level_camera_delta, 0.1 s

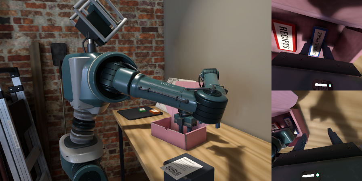R 312 270 771, 0 100 0, 58 0 -81, 72. L 241 387 896, 0 100 0, 58 0 -81, 39. Base. Camera 404, -1 14 99, 100 4 0

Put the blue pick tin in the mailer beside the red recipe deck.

R500500500 L500500500500500500539 B500500500
